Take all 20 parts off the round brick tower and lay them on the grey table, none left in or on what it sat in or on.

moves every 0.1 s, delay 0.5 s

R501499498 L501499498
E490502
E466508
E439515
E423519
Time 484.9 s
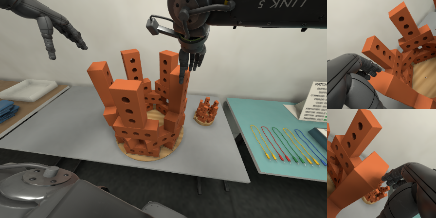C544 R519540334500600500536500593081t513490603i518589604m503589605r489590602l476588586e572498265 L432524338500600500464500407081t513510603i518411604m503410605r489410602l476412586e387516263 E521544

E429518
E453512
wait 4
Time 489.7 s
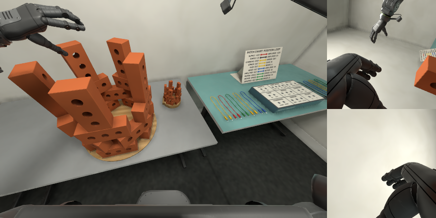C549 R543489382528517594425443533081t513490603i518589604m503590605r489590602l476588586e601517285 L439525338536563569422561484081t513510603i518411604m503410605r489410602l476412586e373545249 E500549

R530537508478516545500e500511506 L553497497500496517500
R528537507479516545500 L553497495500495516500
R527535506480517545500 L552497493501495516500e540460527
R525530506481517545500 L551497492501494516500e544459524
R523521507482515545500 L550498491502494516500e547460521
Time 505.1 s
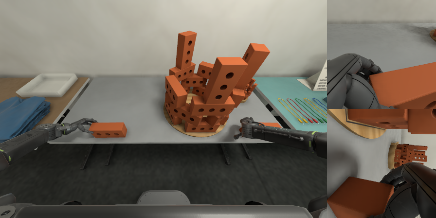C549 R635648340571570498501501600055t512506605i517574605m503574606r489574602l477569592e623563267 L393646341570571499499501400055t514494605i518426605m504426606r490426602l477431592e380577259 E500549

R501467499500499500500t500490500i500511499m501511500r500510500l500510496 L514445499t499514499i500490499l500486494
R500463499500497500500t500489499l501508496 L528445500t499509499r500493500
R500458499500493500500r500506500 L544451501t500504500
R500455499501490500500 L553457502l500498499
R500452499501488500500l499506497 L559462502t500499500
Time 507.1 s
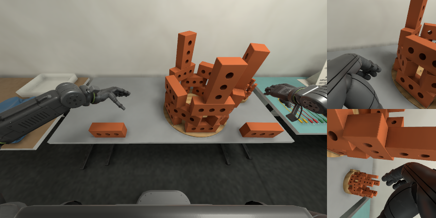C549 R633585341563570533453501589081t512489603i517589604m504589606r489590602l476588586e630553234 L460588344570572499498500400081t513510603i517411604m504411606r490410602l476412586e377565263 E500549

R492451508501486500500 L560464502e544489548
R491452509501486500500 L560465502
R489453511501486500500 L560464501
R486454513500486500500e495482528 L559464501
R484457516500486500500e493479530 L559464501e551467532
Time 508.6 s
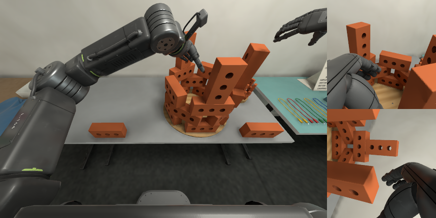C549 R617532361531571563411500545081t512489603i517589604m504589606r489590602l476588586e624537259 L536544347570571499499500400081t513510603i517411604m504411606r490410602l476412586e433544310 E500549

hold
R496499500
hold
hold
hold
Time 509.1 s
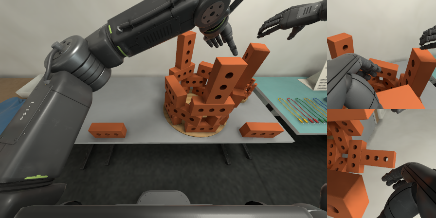C549 R608533371522571567405499532081t512489603i517589604m504589606r489590602l476588586e618533270 L556532347570572499499500400081t513510603i517411604m504411606r490410602l476412586e454530309 E500549

hold
hold
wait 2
L499499498
hold
hold
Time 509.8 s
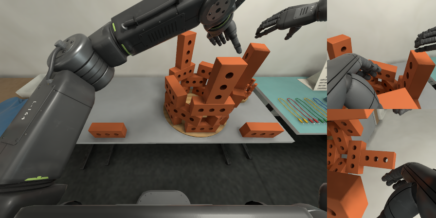C549 R607533372521571567405499531081t512489603i517589604m504589606r489590602l476588586e618533271 L557532347570571499499500400081t513510603i517411604m504411606r490410602l476412586e457529308 E500549

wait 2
R498501499 L498501499
R496510498 L498510498500499499500
R494522498501501499500 L497521498
R495532498 L498531498
R496537499t500503501i500498501m500498500r500497500l500498501 L498535499500499499500t500492502i500502501m500502500r500503500l500502501
R498532499t500508501i500492501m500492499r500492500l500494503 L499531499t500486502i500508501m500508500r500508500l500506503
R498525499t500512501i500488501m500489500r500488500l501492504 L499524498t500483501i500512501m500511500r500511500l500508504
R499515498t500512501i500488500m500488500r500489500 L498514498i500512500m500511500r499511500
R498508498t500512500i500489500m500488500r500489500l501493503 L498508498t500490500i500511500m500511500r499511500l500505503
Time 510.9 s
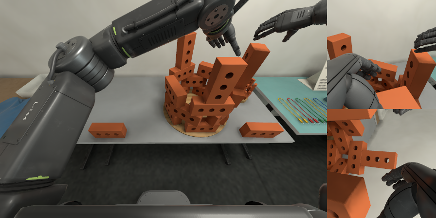C549 R606536372522571567405500531081t512489603i517589604m504589606r489590602l476588586e619535270 L557534347571571500500500400081t513510603i517411604m504411606r490410602l476412586e456531309 E500549

Rt500512500i500489500m500488500r500488500l500490502 Lt500489500i500511500m500512500r500511500l501508502
R499501499t500511500i500488500m500488500r500489500l500489501 L499502499t499497500i500501500m500505500r500507500l501511502
R499500499t500508500i500497500m500499500r501500500l500495500 L499501499t500480498i500506500m500501499r500501500l500505501
Rt501527497i500491499m500497499r501499500 Lt501462491i500514499m500504499r500502500
R499498499t503544490i500483498m500494498r501497499 L499499499t503452484i499522497m500509498r500504500
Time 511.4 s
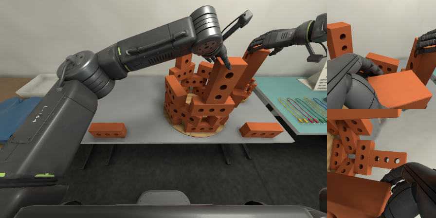C549 R606549372523570567405500532063t513501605i517576605m504577605r489577602l477580590e622541267 L557547347572570501501500400058t513494604i517424605m504422606r490422602l476420590e453538310 E500549

R499497499t504545488i500478497m500489498 L499498499t503456485i499524497m500512498
R499493499t504544487i500475496m500485497l500499500 L499493499i499526497m500514498l499498498
R498489499i500474495l500497500 L498487498500500501500e503489498
R497482498499501502500 L495477498500500503500t502457485i500527497
R495477497497503504500 L489470498500500506500
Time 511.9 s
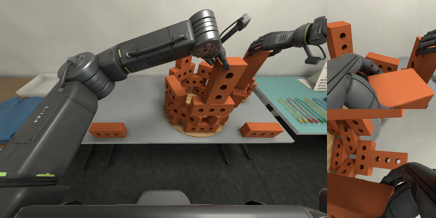C549 R606550372523570567405500532056t512504604i517572605m504572606r489572603l477570591e622541267 L557547347572570501501500400055t514492605i518425605m504424605r489425602l478431593e454539311 E500549

R488473495495505507500 L476469497500500509500e490466491
R479472493494507509500e493484507 L461473496500500511500e476458488
R468476491493508510500 L448481496500500513500e464457485
R461482489492509511500 L440489496500500513500e459466485
R457490488491509512500 L438495496499500514500e459472484
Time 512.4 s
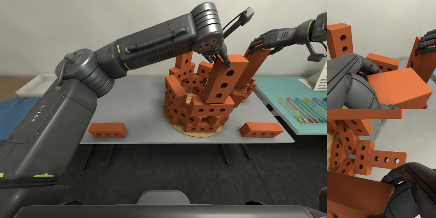C549 R606547372522571567405500532053t513507605i517573605m503573605r490573602l477568591e621540267 L557544347570571500501500400053t514490605i517424605m503424605r489424602l477429592e454536310 E500549

R456495488491509513500 L439498496499500514500t501457485e460476482
R459498488492508512500 L443498496499500514500e464476480
R463499489493507511500 L448499496500500513500e468480481
R470499490494506509500 L457499496500500511500e476483483
R477498492495504507500 L467499497500500508500e483486485
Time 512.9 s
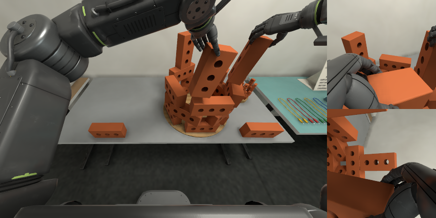C549 R597537369519579558410491542053t514507605i517573605m503573605r490573602l477568591e619534269 L541535346559581501501501400053t514490605i517424605m503424605r489424602l477429591e443520305 E500549

R485499495 L480499498e491490490
Rt501543487r500494500
hold
hold
hold
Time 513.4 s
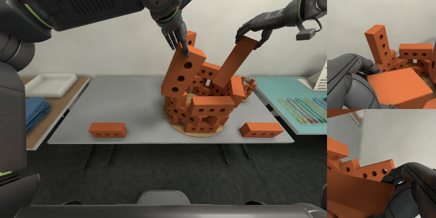C549 R580537365511588547418482554053t514507605i518573605m503573605r490573602l477568591e618532270 L518535346543590501501501400053t513490605i517424605m503424605r489424602l477429591e428511297 E500549

hold
hold
Lt501457485r501506500
R498498498 L498499498
hold
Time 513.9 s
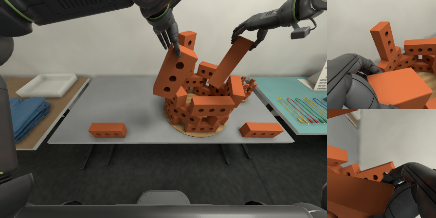C549 R577537364509589544419481556053t513507605i517573605m503573605r489573602l477568591e618532270 L513535346539592501501500400053t513490605i517424605m503424605r489424602l477429591e425508295 E500549

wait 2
R490499496499502502500 L490505498500500502500
R479499494497503504500 L480511498500500505500
R465500490495505507500 L466519498499500508500
R455500488493507510500 L455525497499500510500e474503489
R446502485492508512500 L447530497499500512500e470501484
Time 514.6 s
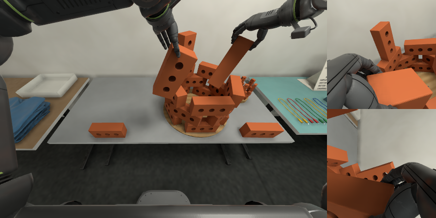C549 R577537364509589544419481556053t513507605i517573605m503573605r489573602l477568591e618531270 L513535345539592501501500400053t512490605i517424605m503424605r489424602l477429591e425508295 E500549

R442503484491508513500 L444532496500501513500e468503483
R441506483491509513500 L443533496500501514500e468508485
R441509483491509513500 L443534496500500514500e469512487
R441513484491509513500 L443534497499500514500e470513486
R442516484490509513500 L443534496499500514500e473508482
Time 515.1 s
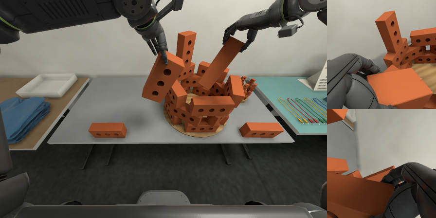C549 R565537361504592538425478562053t513507605i517573605m503573605r489573602l477568591e617530272 L501542345531595500501500400053t512490605i517424605m504424605r489424602l477429591e419510293 E500549

R443519484490509514500 L443534496499500514500e475507481
R445522483490509514500 L443534496500500514500e475510482
R447527484491509514500 L443534496500500514500e475515484
R450532485491508513500 L443534496500500514500e477518485
R453537486491508513500 L443535497499499514500
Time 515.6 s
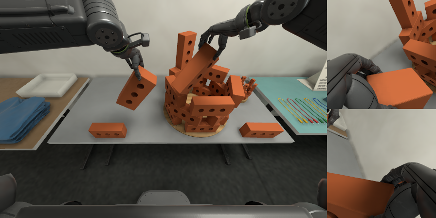C549 R540541354490596526439474574053t512507605i518573605m503573605r489573602l477568591e613527277 L477556344512599500500500400053t512490605i517424605m504424605r489423602l477429591e405513286 E500549

R456541487490509514500 L444535497499499514500
R459544488491509514500 L444535496499500514500
R463548489491509514500e482520523 L444535496500500514500
R468551489491509514500 L444535496500500514500
R473554490490509514500 L444535496500500514500t503457485
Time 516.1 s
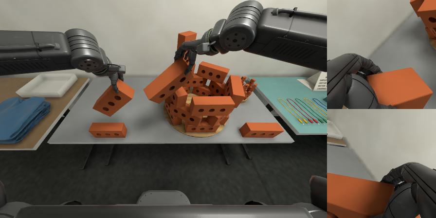C549 R517552348475596515454475585053t512507605i518573605m503573605r489573602l477568591e606525284 L452571344492600500500500400053t512490605i517424605m504424605r489423602l477429591e394518278 E500549

R478557492490509514500 L445535496500500514500e483528482
R481559493490509513500 L445535496500500514500e484532482
R484560494491509513500 L445535497500500514500e485533481
R487561495491509513500 L445535497500500514500e488533483
R491562496491509514500 L446537497500500514500e490531484
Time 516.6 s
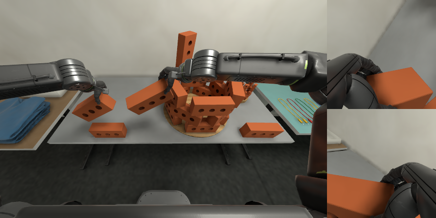C549 R500572344458590507471479593053t512507605i518573605m503573605r489573602l477567591e598532294 L428587343473596500500500400053t512490605i517424605m504424605r489423602l477429591e384529271 E500549

R495563497491509514500 L448540496500500515500e493525488
R497561497491509513500 L451544496500500515500e496522494
R499560497492509511500e497537494 L457549497500500514500t504457485e500521501
R500559498494506508500e493547488 L464554497500500514500e503521509
R500558499e492546486 L472558498500500513500
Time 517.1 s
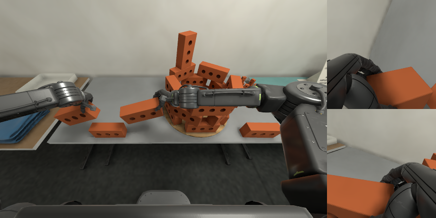C549 R492597342442581501487489598053t512507605i518573605m503573605r489573602l477567591e594552300 L403602342455589499500499400053t512490605i517424605m504424605r489423602l477429591e377542262 E500549

R501556499t503543487i499474496m502485498e492545485 L483559498501500512500
R502550499e490535488 L493556499501500509500e512524526
R502543499e491527490 L499549499
R501535499e491522491 L502541499
R501526498e492517493 L502531499
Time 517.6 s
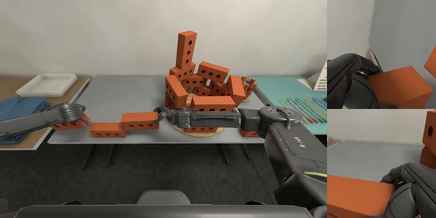C549 R490623341429571500499499600053t512507605i518573605m503573605r489573602l477567591e592573298 L383622341437578499501499400053t513490605i517424605m504424605r489424602l477429591e376552260 E500549

R501519499e494513495 L502522499
R502511499e496508497 L501513499500500501500
R501506499e498504499
Re498501500
hold
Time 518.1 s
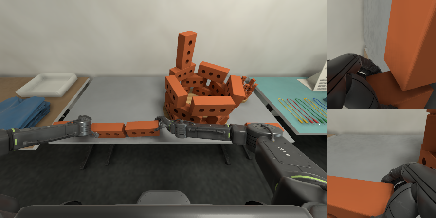C549 R490643341429570499499500600053t512507605i517573605m505573605r489573602l477567591e588589292 L379644341430571499501499400053t513490605i517424605m504424605r489424602l477429591e380561268 E500549

hold
hold
Rt503543486
L501499500
L503499501
hold
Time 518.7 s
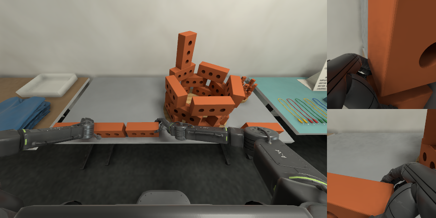C549 R490647341429570500499499600053t513507605i518573605m505573605r490573602l477567591e587592291 L379649341429571499501499400053t513490605i517424605m504424605r490424602l477429591e382564272 E500549

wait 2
Rt503542488i499475496m499486497 Lt503458486i500525497m500513499r499506500
R500500499t501521497i499488499m500493499r500497500 L501498499t501479497i500512500m500506500r500503500
Rt500499500i500500501m501500500r500501500 L501497499t500501500i500500501m501500500r501500500
R500499499i500501500m501501500l500501500 Li500499500m500499500r501499500l500499500
R500497499t500499500i500502500m500502500r500502500l500502500 L501495499t500501500i500498500m500498500r500498500l500498500
R500492499t500499500i500502500m500502500r500502500l500503500 L501489499t500501500i500498500m500498500r500497500l500497500
R501486499t500496500i500505500m500505500r500505500l500505500 L501480499t500507499i500493500m500493500r500492500l501495500
R501476499t500490499i500510500m499510500r500510500l500510498 L501467499501500499500t500515499i500492500m500489500r500491500l500490497
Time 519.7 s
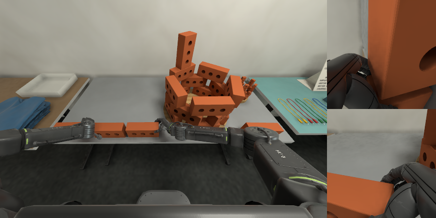C549 R490647341429570500499499600054t513507604i518573605m504573605r490573602l477567591e587592291 L380649342429571499501499400054t513490605i517424605m503424605r489424602l477429591e382564272 E500549

R502466499500501500500t500487499i500509499m499513500r500510500l500513497e507479510 L503455500501499497500t500517498i500492499l500488495
R502455500500502498500t500488499i500508499r500508500l500513495e507470514 L511446504502498493500i500495499r500494500l500490495
R502447500499504496500i500505499m499506500r500506500e505463517 L522444508504496489500t500505499
R503443501498505493500t500498500m499502500l500505497 L535447513505495486500
R504442501497506492500 L545453517505495484500
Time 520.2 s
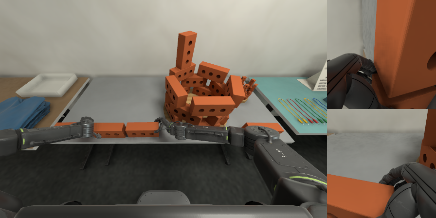C549 R490645341429570500499500600061t513503604i518577606m505576605r490577602l477571592e588591291 L380645341430571499501499400062t513495605i517420606m504420605r490420602l476425591e381562270 E500549

R507442503497506491500 L551457519505495484500
R509442505497506491500e499454513 L553459520505495484500
R512443507497507491500e499452511 L554459520506495484500
R515444508497507491500 L554459520506495483500
R519446511497507491500e499471504 L554459519506495483500e516486527
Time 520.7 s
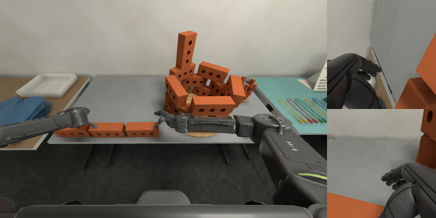C549 R490626342432573502504500600081t513488603i518589604m504590606r490589602l477586586e590578297 L386625344438579500505503400081t513511603i517411604m504411605r490410602l477412586e378555264 E500549

R523448514497506491500e504460500 L553460519505494483500e518483528
R528452517497506491500e505460498 L553460519505494484500e521477529
R532456520497507491500 L554460520506495484500e523470528
R536462522497507491500 L554460520506495484500e527463527
R539466524497507491500 L553460519506495484500e529460524
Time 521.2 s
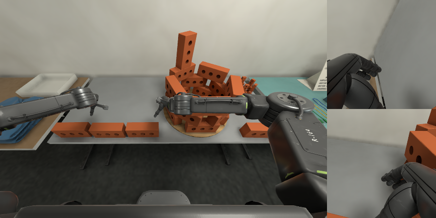C549 R494603344442581505514504599081t513489603i518588605m503590606r490590602l477588586e590560301 L409608352458591503513509401081t513511603i517411604m504411605r490410602l477412586e381551272 E500549

R541471526497507491500e507472491 L553460519506495483500e530466522
R543476527497507491500e506474492 L553460519506495483500e531470520
R545483529498507491500e505475491 L553460519506495483500e532474519
R546488530498507491500e503479493 L553460519506495483500e532479519
R547492530498507491500e502485495 L553461519506495484500e533484519
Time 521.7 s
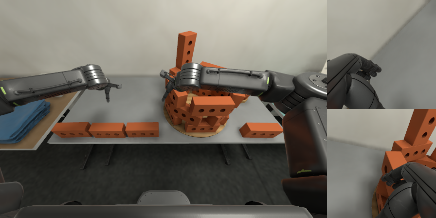C549 R506584352453588506524506597081t513489603i518588605m503590606r490590602l477588586e593545300 L432592361481598507524512404081t513511603i517411604m504411605r490410602l477412586e390541284 E500549

R548495530497507491500e500492498 L553461519506495484500
R548499530497507491500 L553461519506494483500
R547503530498507491500 L553461519506494483500
R547505530498507491500 L552462519506495483500
R546507530498507491500 L553462518506495483500
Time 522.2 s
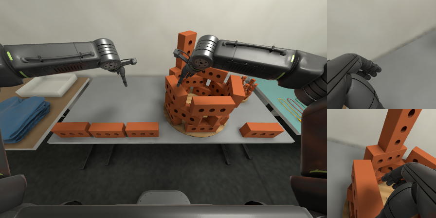C549 R525575364466594506534506594081t513489603i518588605m503590606r490590602l477588585e596534296 L455575370505599515534512407081t513511603i517411604m504411605r490410602l477412586e403527292 E500549

R546510529498507491500 L552462518507495483500e542493514
R545512529498507491500 L552462518507494483500e545493512
R546514529498507490500 L552462518507495484500e548494511
R545514529498507490500 L553462518506495484500e551496509
R542514527498507491500 L551463518506495484500e552501508
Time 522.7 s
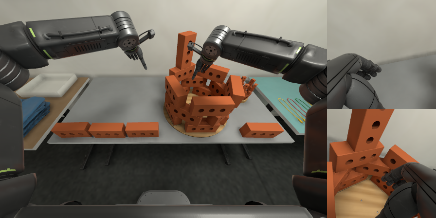C549 R545575377478597505544506590081t513489603i518588605m503590606r490590602l477588585e595533296 L478558379526594523544509411081t513511603i517411604m504411605r490410602l477412586e417523299 E500549

R537513524498506492500 L548466517506495484500
R529511519499505493500 L539472514506496487500
R522509514500504494500 L529478510505496490500
R512505507 L516486505
L507493501
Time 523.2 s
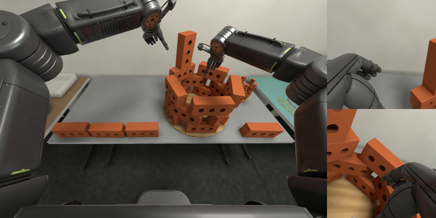C549 R565579389491600502553503584081t513489603i518588605m503590606r490590602l477588585e591536299 L501542387546583533553505415081t513511603i517411604m504411605r490410602l477412586e436520304 E500549

L501497499
hold
hold
R499500499500500500500
hold
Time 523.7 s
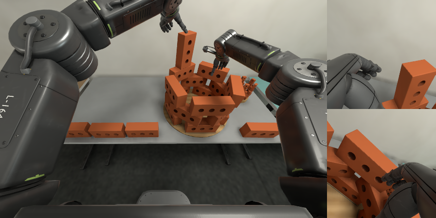C549 R578584398500600500559501581081t513489603i518588605m503590606r490590602l477588585e583540304 L518531393557572541558500419081t513511603i517411604m504411605r490410602l477412586e453520305 E500549

R499499498
hold
hold
L497499497
L496499497
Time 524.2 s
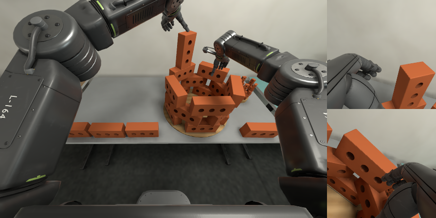C549 R579584398500600500560500580081t513489603i518588605m503590606r490590602l477588585e583540304 L519530394557571541558500419081t513511603i517411604m504411605r490410602l477412586e454520305 E500549

hold
hold
hold
hold
B503499500
B511496500
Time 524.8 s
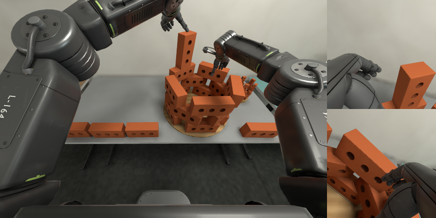C549 R579584398500600500560500580081t513489603i518588605m503590606r490590602l477588585e583540304 L518530393557571541559500419081t513511603i517411604m504411605r490410602l477412586e454520305 E500549

B523492500
B533488501
B540486501
B544485501
B545485500
B542485501
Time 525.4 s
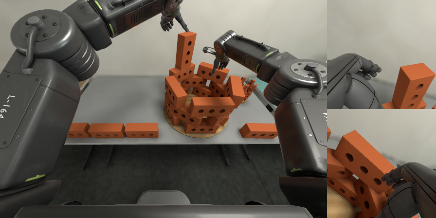C548 R579583399500600500560500580081t513489603i518588605m503590606r490590602l477588585e583540305 L518529394557570542558500419081t513511603i517411604m504411605r490410602l477412586e454520305 E500549

B536487501
B527491501
B515495500
hold
hold
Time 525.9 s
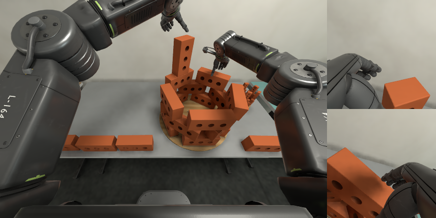C549 R579585398500600500560500580081t513489603i518588605m503590606r490590602l477588585e581540301 L518530393557571541559500419081t513511603i517411604m504411605r490410602l477412586e453520302 E500549

hold
hold
hold
hold
hold
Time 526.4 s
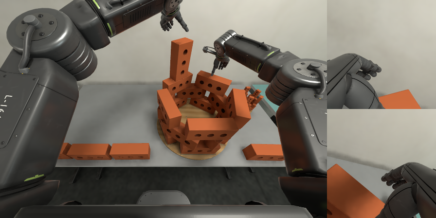C549 R578584397500600500560500580081t513489603i518588605m503590606r490590602l477588585e583540303 L518530392557571541558500419081t513511603i517411604m504411605r490410602l477412586e452519304 E500549

hold
hold
hold
hold
R501509501 L502512501
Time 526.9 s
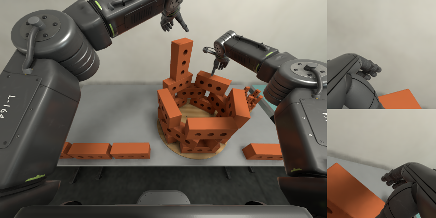C549 R579585398500600500560500580081t513489603i518588605m503590606r490590602l477588585e582540304 L518530393557571541558500419081t513511603i517411604m504411605r490410602l477412586e453520304 E500549

R502519502 L505523503500501500500
R502528501 L505536503
R501532500t500505502i500497501m500497500r500497500l500499501 L503540502t500492502i500503501m500503500r500503500l500502501
R500528499t500510502i500492501m500492500r500492500l500495503 L500537500t500487501i500508501m500508500r500508500l500506503
R499521498t500513501i500488501m500488500r500489500l500492505 L499528498t500484501i500512501m500512500r500511500l500508504
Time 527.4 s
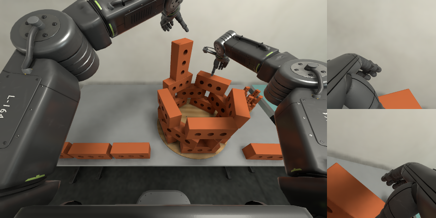C549 R579584398500600500560500580081t513489603i518588605m503590606r490590602l477588585e583540304 L518530393557571541559500419081t513511603i517411604m504411605r490410602l477412586e453520305 E500549

R499512498t499512500m500489500r500489500 L498516497t500488500i500512500m500512500r500511500
R499506497t499509499m500489499r500489500l500493503 L499508497t500489500i500510500m500512500r500511500l500507503
R499503498t500510500i500495499m500488500r500489500l500490502 L499503498t499487500i500511500m500512500r500511500l500510502
Rt500498500i500491499m500488500r500489500l500488501 L499502499t499497500i501500500m499500500r500506500l500507502
Ri500490499m500501500r500502500l500497501 Lt500480498i500507500m500502499r500501500
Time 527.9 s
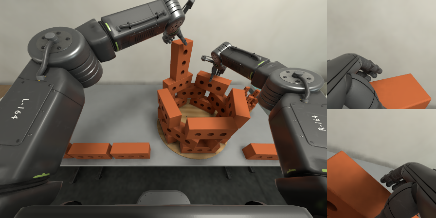C549 R580596399500600500560500580075t513496605i518582606m503585606r490585603l477585587e582546305 L520545395557571541558500418073t513502605i517417606m504416605r490415603l477416587e452526307 E500549

R498500498t500509500i500499500m500499499r500500499l500504499 L499501499t501463492i499514499m500505499r500502499
R498499498t501530497i500495500m500497499r500498499l500505499 L499499499t503454485i499523497m500511498r500504499
R499497498t503545490i500485499m500489498l500501500 L499498499t502457486m500513498r500506500
R499492498t503545487i499479497m500487497r500494500 L499494499t502457486i499526497m500515498r500507500l500502500e505496499
R499486498t503544487i499476496m500484497r500493500l500498500 L498488498
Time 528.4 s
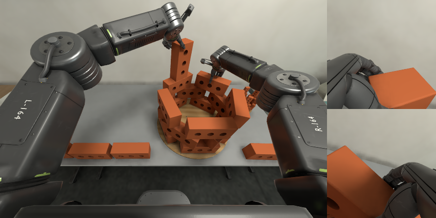C549 R580598399500600500559500580057t513501604i518571605m503570606r489570603l477570593e582548305 L520548395558571541558500418057t514496605i518426606m503426606r490427603l477428592e451528308 E500549

R499476498m501484497 L497480497499501502500
R499466498t501543487i500475496l500499500 L493473496499502505500t502457485
R499455498l500499500 L482470496498503508500
R499447497 L470472495497504510500
R500442495500499500500e492474499 L457479494496504512500
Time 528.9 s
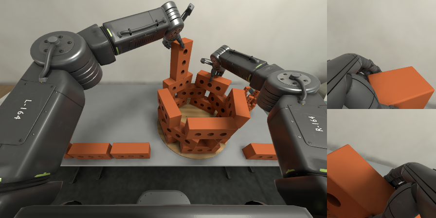C549 R580598399500600500560500580054t514507605i517573605m503573605r489572602l477574592e582547305 L520547395557571541558500418053t514491605i517425605m503425605r489425602l477429592e451528308 E500549

R504443491500497500500e499472495 L449487492496504513500
R515455479500494500500e524477484 L445493491496504514500
R527471467500492500500t499544486r501493499l500499500e546486473 L445496491495505514500t500458485
R535486460500491500500e556494466 L450498491495504513500
R536494460500491500500 L456498492496504512500
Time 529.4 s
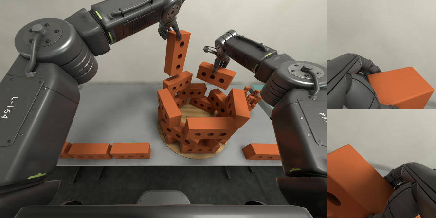C549 R580581399500600500559500580053t515507605i517573605m503572605r489572602l477572592e581541305 L513537394552577537555503416053t514491605i517425605m503425605r489425602l477430592e451523306 E500549

R529498466500493500500 L464499494497503510500
R521500474500495500500 L472500496497502507500e488497496
R511500485499497500500 L482500497498501504500
R505500492
hold
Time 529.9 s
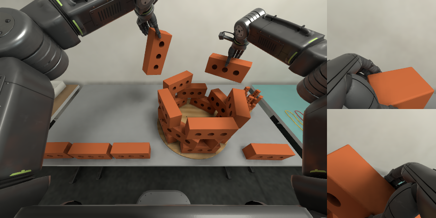C549 R589567389500600500552499586053t514507605i517573605m503572605r489572602l477572592e594532296 L491535391538588529548508413053t513491605i517425605m503425605r489425602l477430592e437519304 E500549

hold
hold
R505499492500498500500t499544486i501476496l500498500 L491506497500501502500
R513499483500496500500 L482514496499502505500
R523499472500493500500 L469525495498503508500
